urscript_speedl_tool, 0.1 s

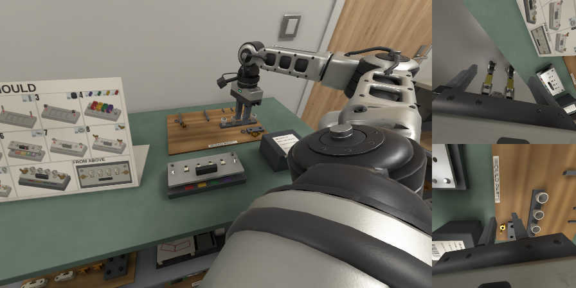R 92 313 517, -5 100 -3, -46 1 89, 33. L -341 102 117, 0 100 0, 59 0 80, 110. Base. Head -53 40. Camera 406, 0 64 77, 100 0 0

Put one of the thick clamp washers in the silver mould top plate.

speedl(in_tool([-0.080, 0.054, 0.060, -0.01, -0.17, 0.67]), a=5) # right
rq_move(179) # right
speedl(in_tool([0.000, 0.000, 0.000, 0.00, 0.00, 0.00]), a=5) # left
rq_move(0) # left
set_base([0.000, 0.000, 0.00])
set_head([0.00, 0.00])
